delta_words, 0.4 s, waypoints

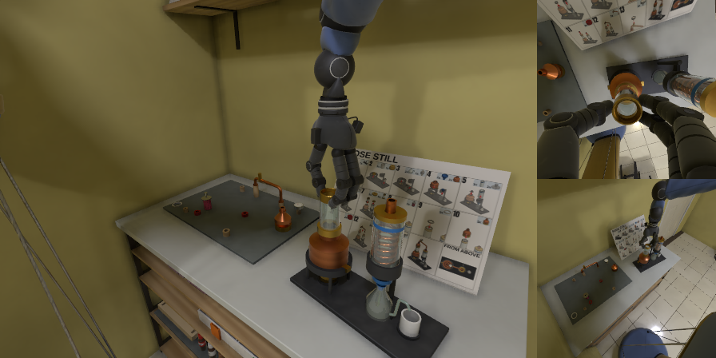R 124 281 573, -1 100 -3, 47 -3 -88, 37, tips 0 -31 176, 15 28 178, -15 28 178. Base. Camera 535, -2 38 92, 100 5 0

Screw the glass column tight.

R right 1 down 1 cw 13 close 15t500517494i500485496m500484496 B500500500
